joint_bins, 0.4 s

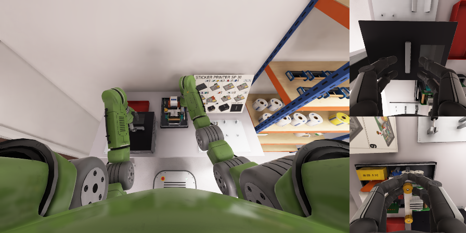R joints -15 13 40 48 135 127 -31, 567 -66 115, 0 0 -100, -100 -2 0, 0, tips 18 -5 145, 18 5 145, -18 17 146, -18 -17 146. L joints 10 -38 82 69 120 148 -70, 413 255 181, 0 0 -100, 100 0 0, 46, tips 18 31 147, 18 -31 146, -18 -31 147, -18 31 146. Torso joints 842. Base. Head 0 60. Camera 102 3 821, 50 0 -87, 0 -100 0

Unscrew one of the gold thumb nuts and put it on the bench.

128 131 123 127 132 122 132 0 128 128 128 128 128 128 128 128 128 128 128 128 128 129 128 127 128 128 128 94 128 128 128 128 128 128 128 128 128 128 128 128 128 128 128 128 128 128
